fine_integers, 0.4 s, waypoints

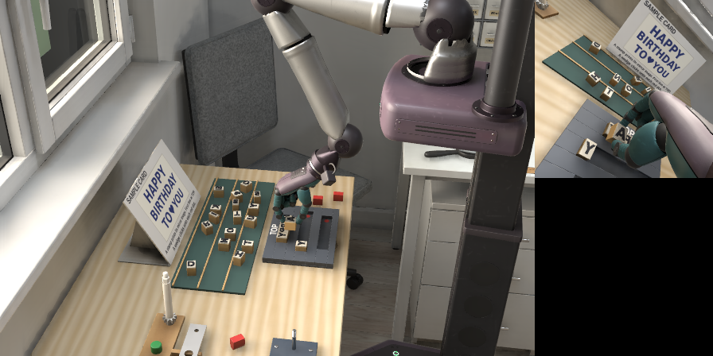R 345 51 75, 0 0 -100, 99 14 0, 11, tips 15 29 124, 15 65 125, 7 45 63, -10 43 56, -22 42 51. Base. Camera 11 1352 986, 25 -82 -51, -96 -29 0
34488,5140,7476,20529,23731,18,1067,1516,2930,12390,1532,6509,12499,661,4485,6307,-1010,4344,5570,-2191,4182,5117,0,0,0

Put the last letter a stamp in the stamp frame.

31747,4459,4196,20554,23739,1,0,1624,4202,12018,1773,5182,12135,661,4487,6300,-1023,4374,5545,-2125,4094,5197,-9,18,0
